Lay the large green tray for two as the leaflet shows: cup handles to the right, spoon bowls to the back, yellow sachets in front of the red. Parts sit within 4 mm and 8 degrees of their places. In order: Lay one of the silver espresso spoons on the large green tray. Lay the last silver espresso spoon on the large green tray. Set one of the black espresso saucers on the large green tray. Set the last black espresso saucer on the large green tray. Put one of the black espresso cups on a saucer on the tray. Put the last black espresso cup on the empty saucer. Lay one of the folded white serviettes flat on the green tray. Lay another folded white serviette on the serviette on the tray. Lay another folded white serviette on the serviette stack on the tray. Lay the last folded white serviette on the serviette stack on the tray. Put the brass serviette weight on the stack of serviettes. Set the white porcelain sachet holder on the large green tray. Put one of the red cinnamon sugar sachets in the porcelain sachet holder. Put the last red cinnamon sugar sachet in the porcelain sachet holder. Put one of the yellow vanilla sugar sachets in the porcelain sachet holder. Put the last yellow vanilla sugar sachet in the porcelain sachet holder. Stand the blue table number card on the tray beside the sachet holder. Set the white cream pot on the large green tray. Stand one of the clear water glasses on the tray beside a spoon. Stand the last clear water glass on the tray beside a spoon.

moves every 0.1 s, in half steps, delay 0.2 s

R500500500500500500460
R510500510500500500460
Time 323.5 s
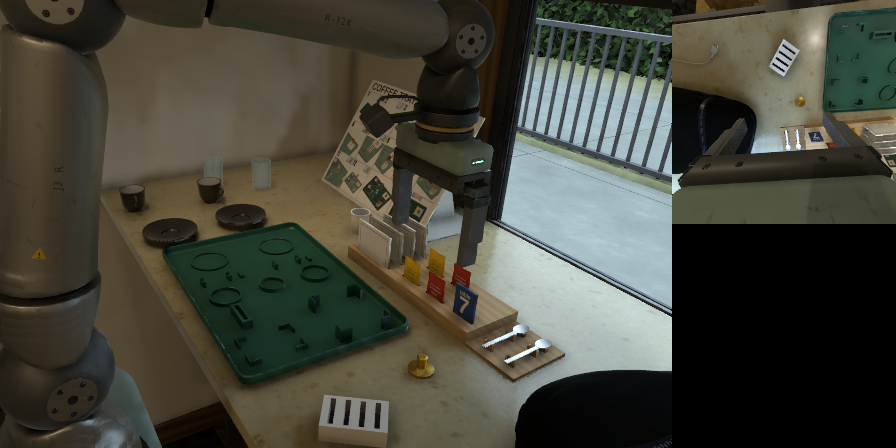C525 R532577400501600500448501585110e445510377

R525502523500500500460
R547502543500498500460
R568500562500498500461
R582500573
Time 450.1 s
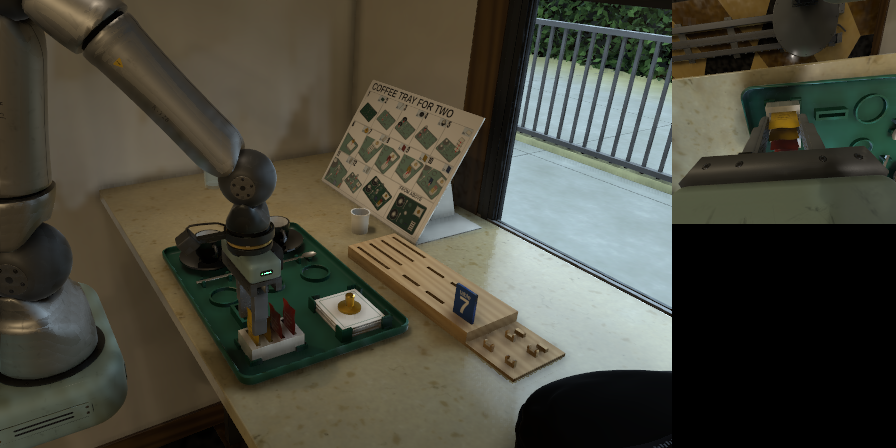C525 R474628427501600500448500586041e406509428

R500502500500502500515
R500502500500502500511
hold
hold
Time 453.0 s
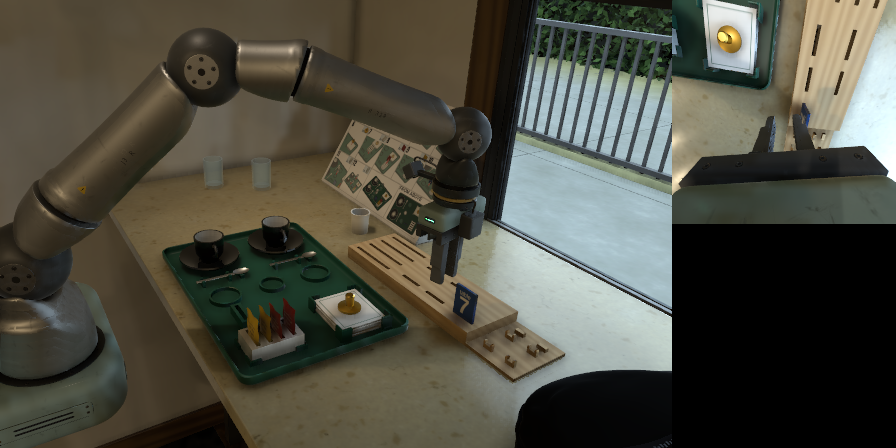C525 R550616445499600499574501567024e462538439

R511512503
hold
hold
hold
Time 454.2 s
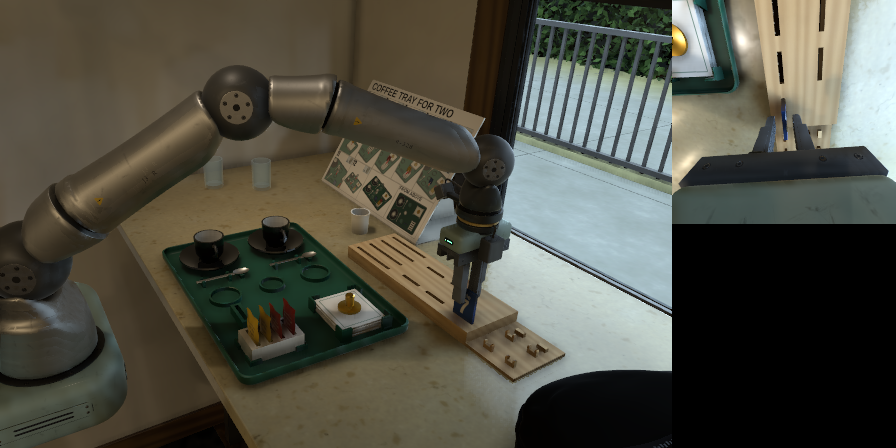C525 R558626446500600500583500555024e470547441

hold
R500496500
R500482500
R499464499
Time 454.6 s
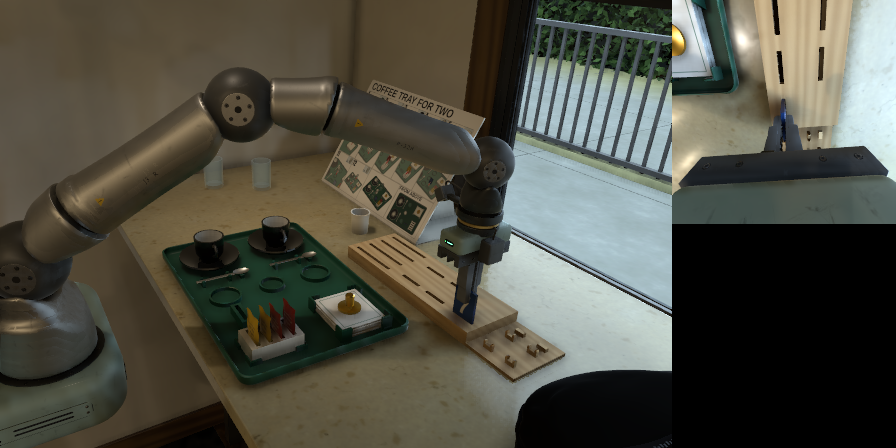C525 R558627446499600499583501555004e470548441

R496452499
R486448500
R453450501
R418454502501502501500
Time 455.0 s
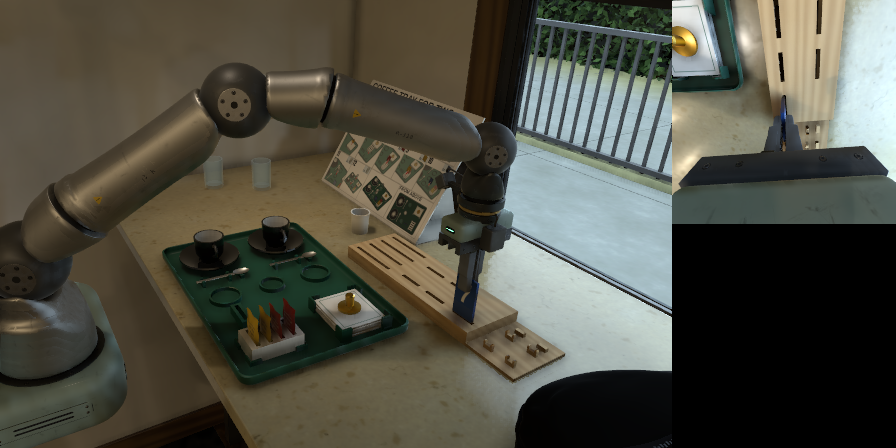C525 R557618446500600499583501555004e467544441

R390466501
R376484501500502500500
R370494501
R370496498
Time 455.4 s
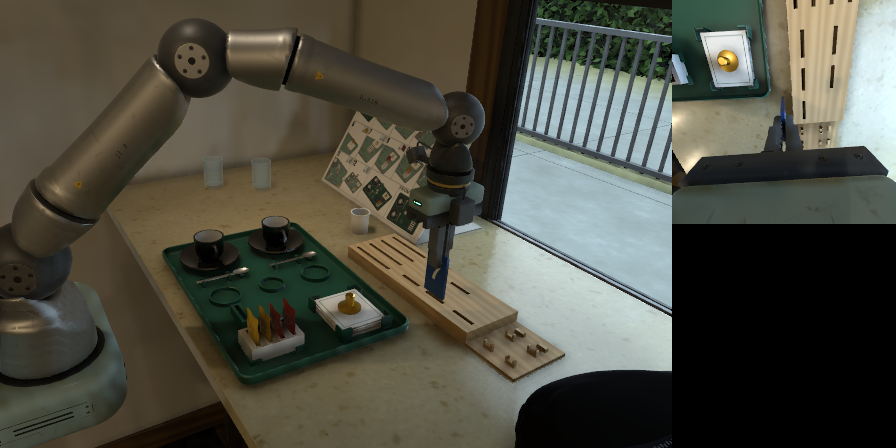C525 R538610446500600500584500554004e447526440

R371500500500502503500
R371502502
R374502502499502501500
R377502505
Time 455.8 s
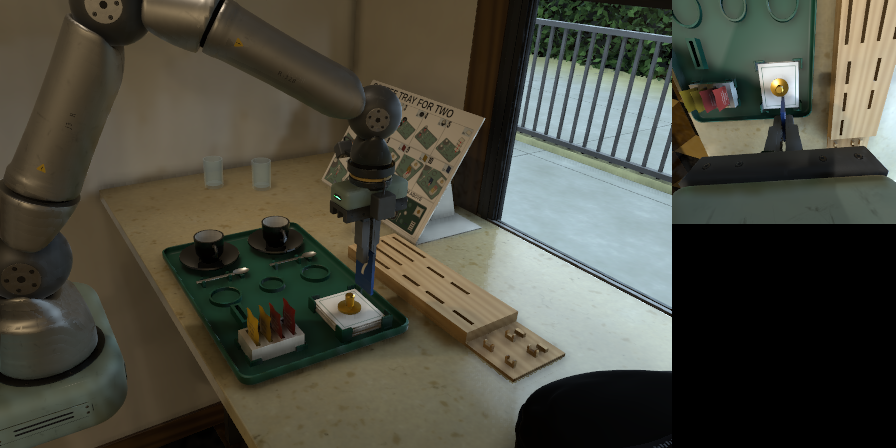C525 R509610446500600500585500553004e423513436

R375508507501502501500
R377516505501504501500
R394528503
R418540504
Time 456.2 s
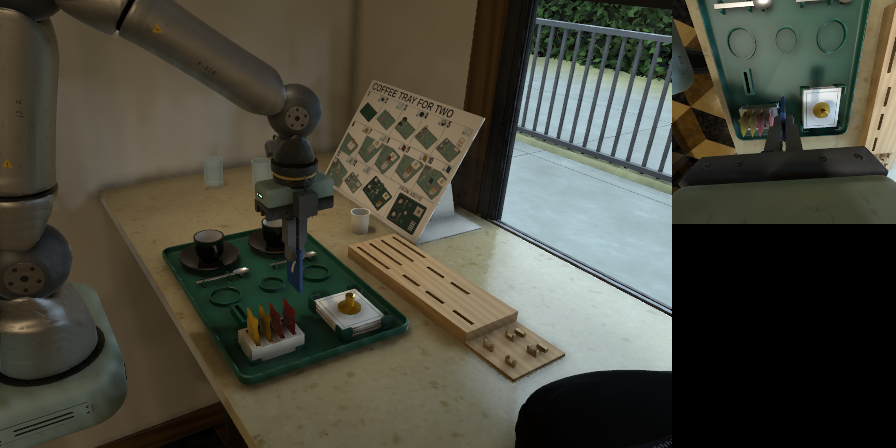C525 R481611447500600500585500552004e401508429

R453544504
R483536500
R496520499
hold
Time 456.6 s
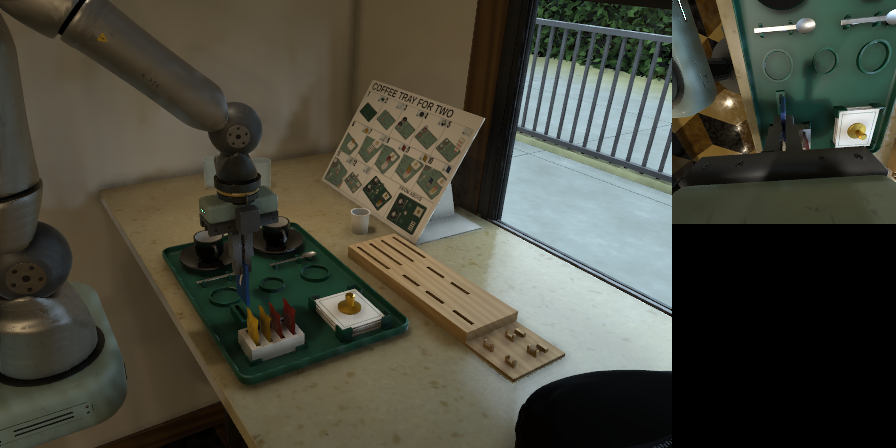C525 R466618448500600500586500551004e395508427

R500500500
hold
hold
hold
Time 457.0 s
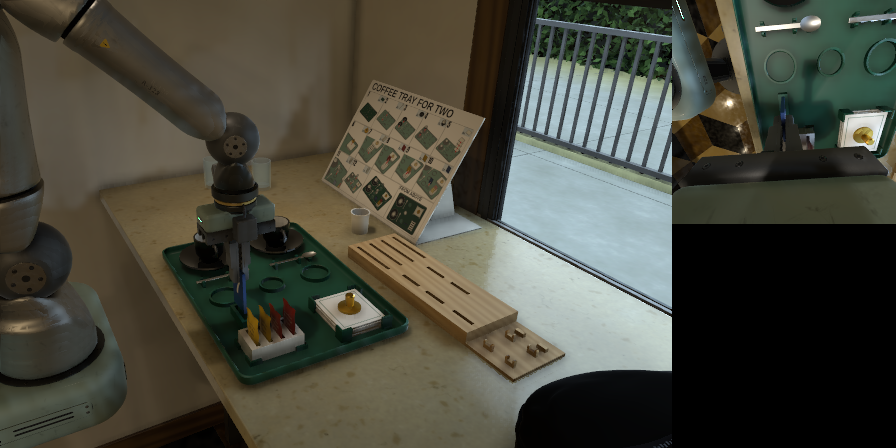C525 R466621448500600500586500551004e396508427

R501502499
R501506496
R502508493499502501500
R500510494
R500510497
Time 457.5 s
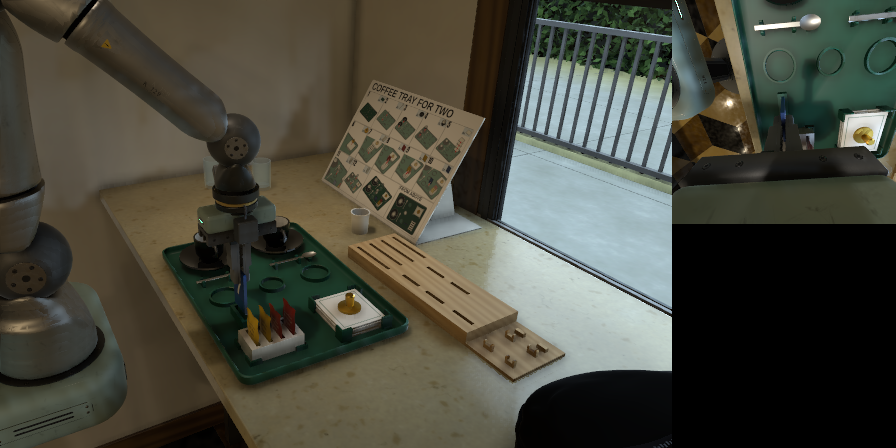C525 R466622447499600500586501551004e397508428

R500508500
R500508500
R500510500
R501510499
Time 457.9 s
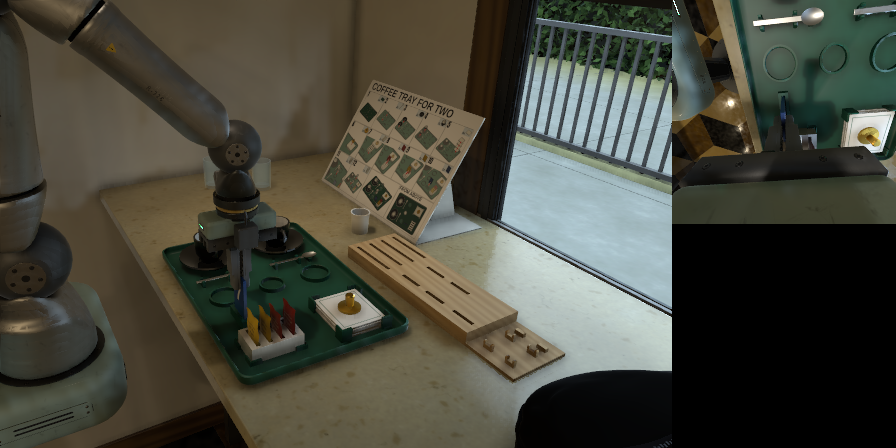C525 R466624447499600499586501551004e399508428

R501508499
R500508500
R500508500
R501506499
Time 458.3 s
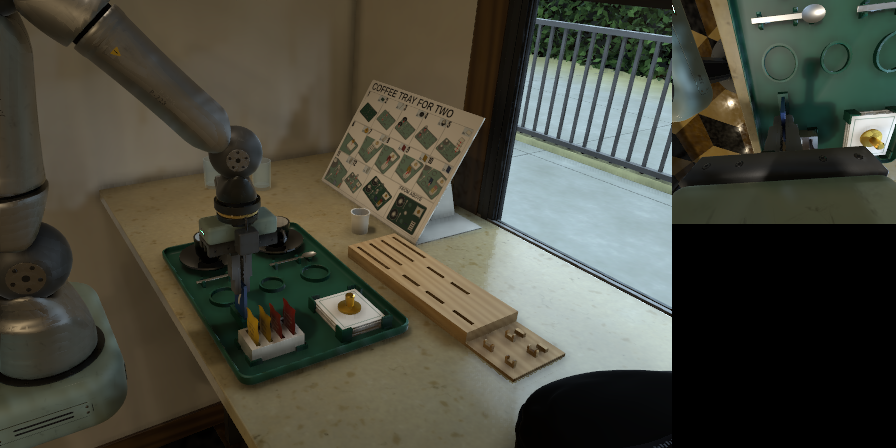C525 R466626446499600499586501551004e400508429

hold
hold
R500500500
hold
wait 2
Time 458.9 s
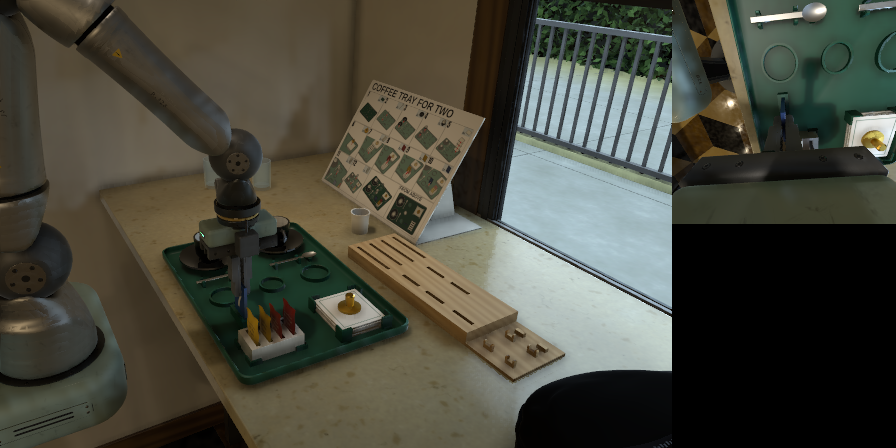C525 R466627446499600499586501551004e401508429

R500500500500500500515
R500500500500500500512
hold
hold
R500494500
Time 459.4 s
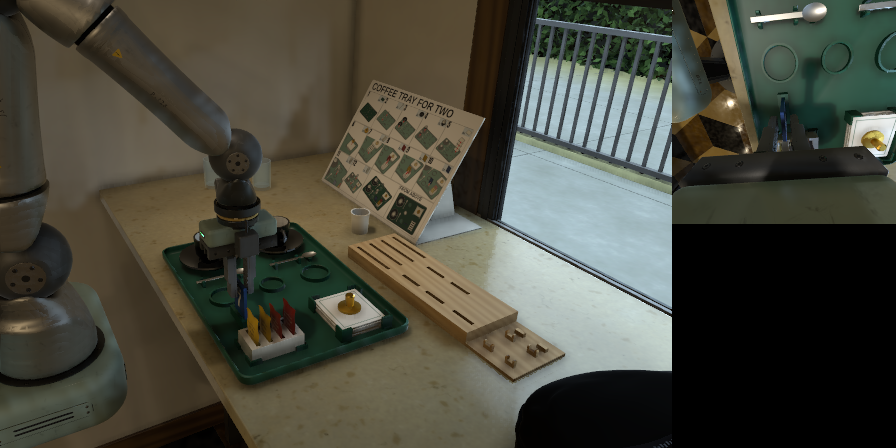C525 R466627446499600499586501551016e401508429

R500476500
R503462503499498499500
R507462510499494499500
R517468529500488500500
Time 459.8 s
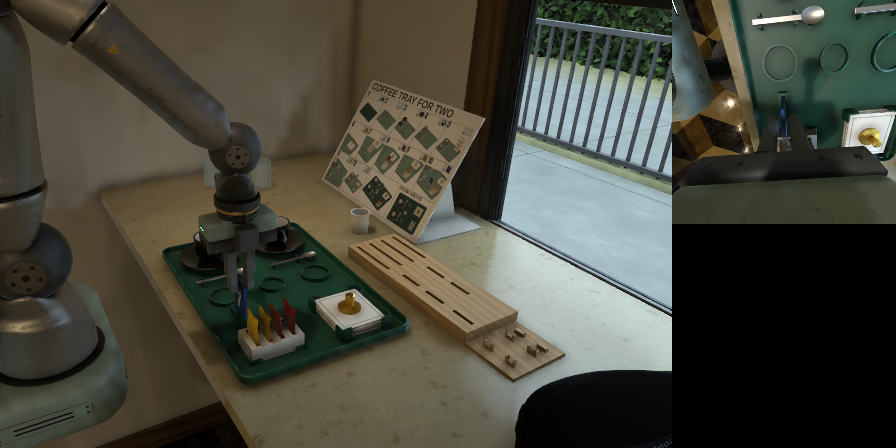C525 R467622447500600499586501551016e397508428

R533478557501476501500
R547486583500466500540
R559492598500460500540
R562496604500458500540
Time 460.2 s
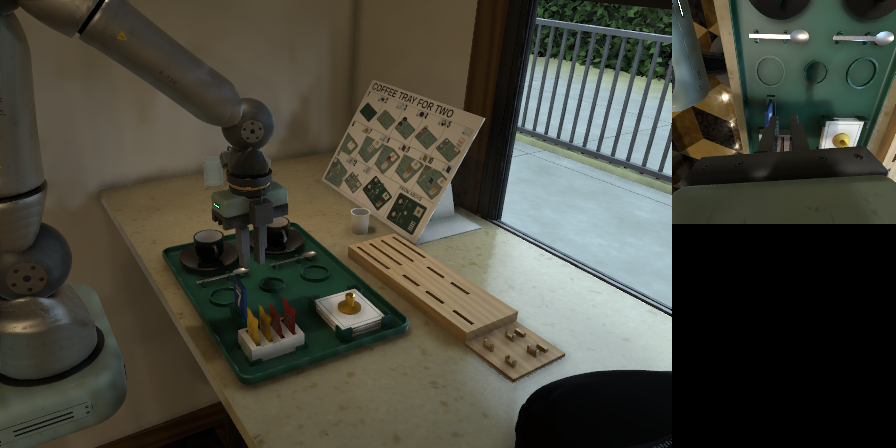C525 R473617458500600499576501565020e402509431

R562498607500456500514
R561498608501456499500
R559500610503456500500
R559502610501456501500
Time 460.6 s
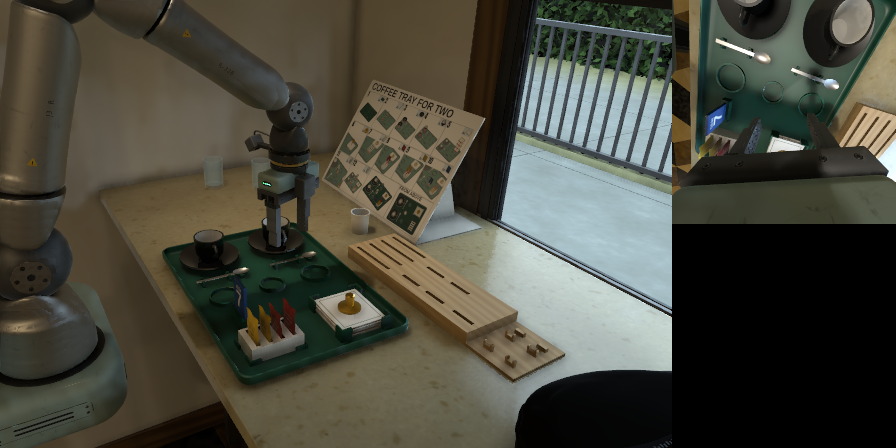C525 R485616479500600499554501584066e415511440

R561502608501456499500
R561500608501456499500
R559500607501456499500
R559504604501458499500
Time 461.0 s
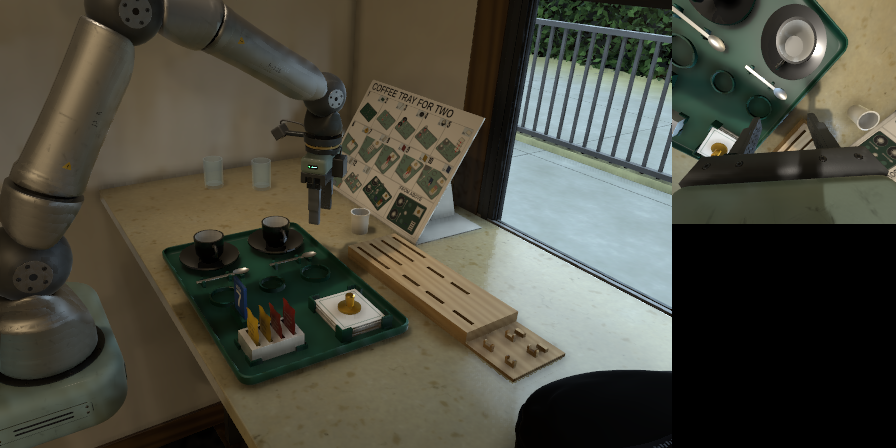C525 R499616503500600499522501598066e431519452

R559508601501458499500
R558516594501458499500
R548530581500466500500
R536538560501476499500
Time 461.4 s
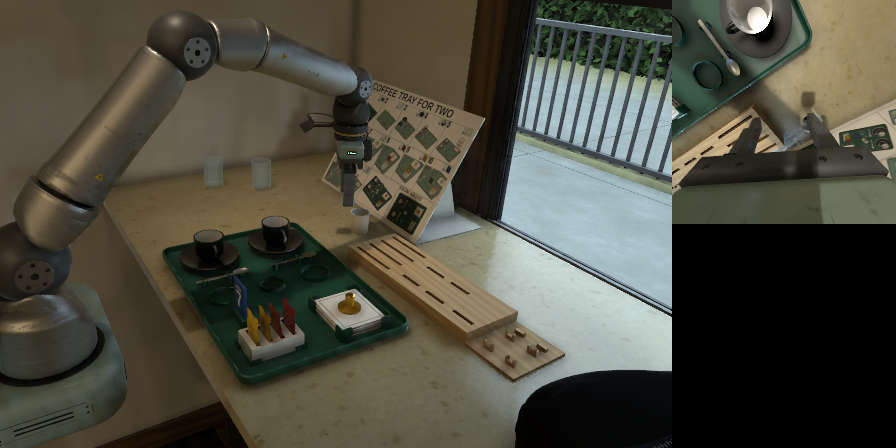C525 R513618529500600499485501599066e449538469

R518538533501486499500
R507528507
R503514500
hold
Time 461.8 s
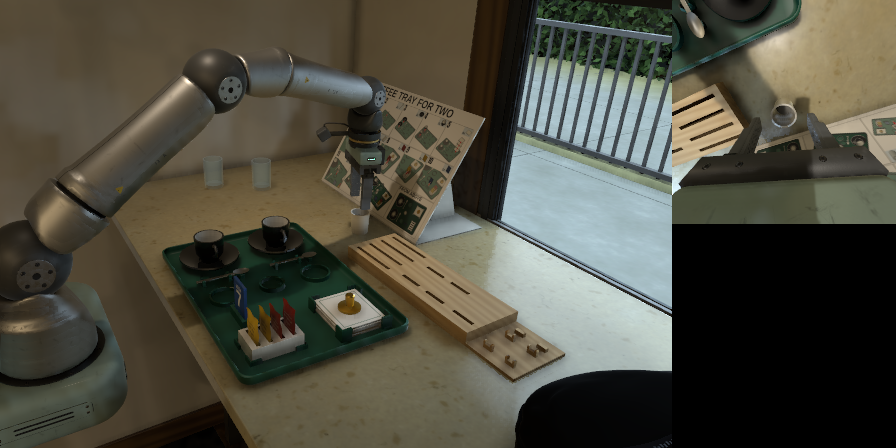C525 R518625537500600499473501596066e455548476

hold
R503512500
R503524500
R503530500
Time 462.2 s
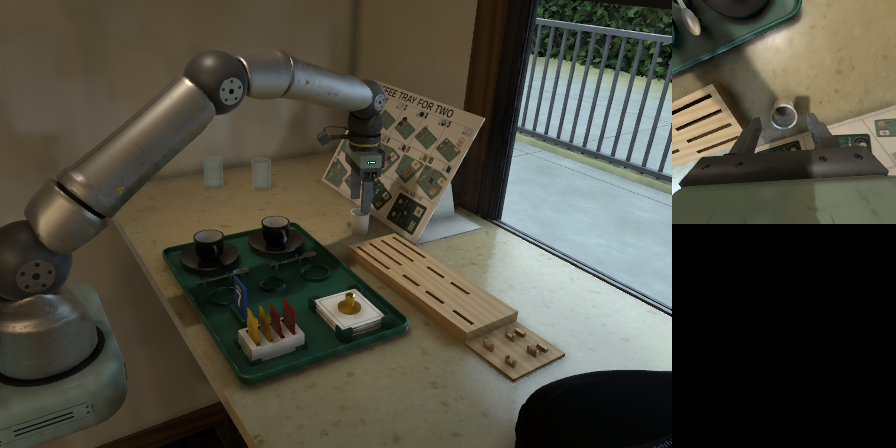C525 R518626537500600500473500596066e455548476

R501530499
R501530501
R501526501
R500518500
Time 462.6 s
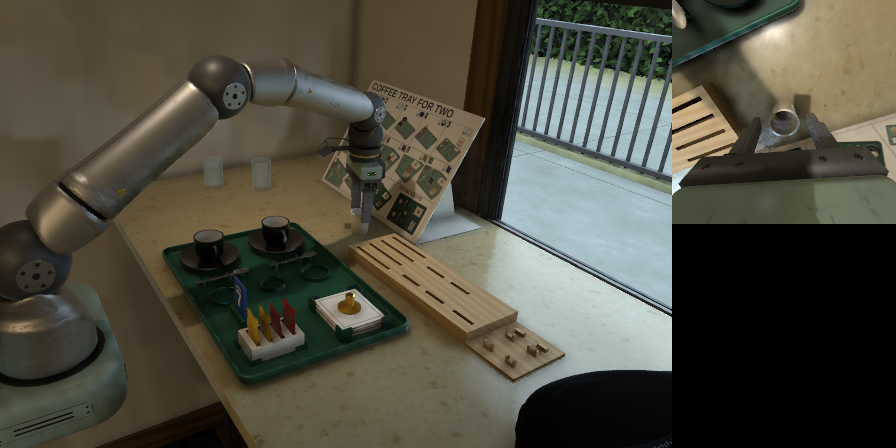C525 R519633537500600499473501596066e456550477

R500510500501498499473
hold
R500500500500500500500
hold
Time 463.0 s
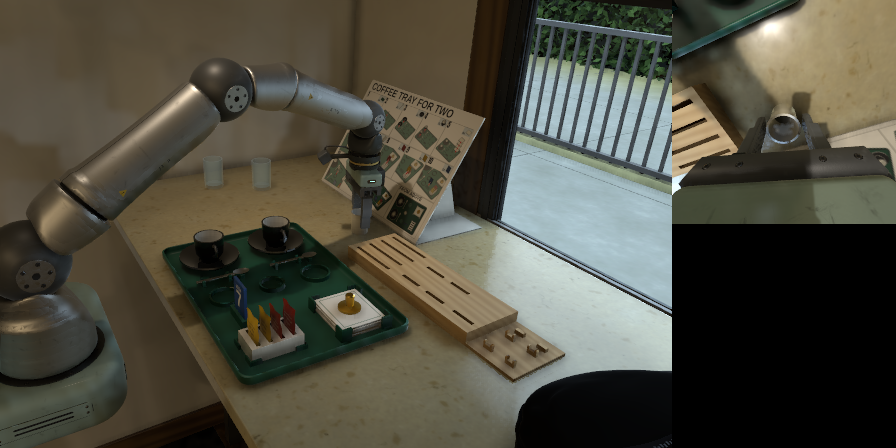C525 R519636537501600500473500596043e457551477

R500498500
R497482494500500500494
R490464484
R472458457
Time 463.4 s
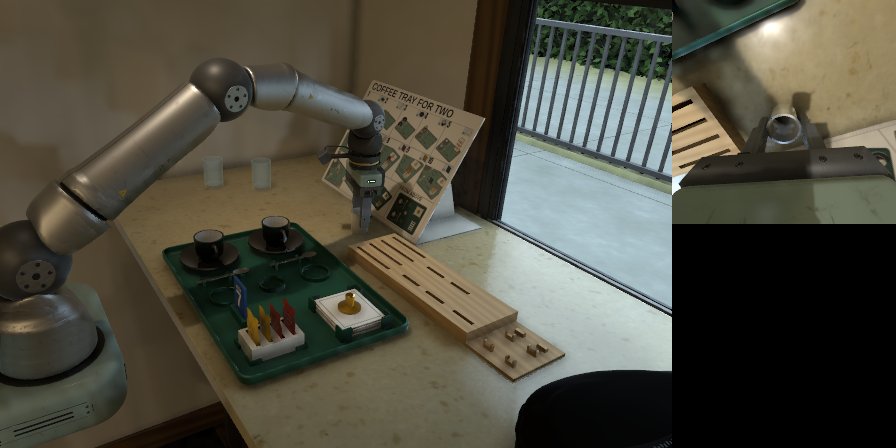C525 R519636537500600500473500596043e457551477

R454464430
R440474413
R432488404
R431496403
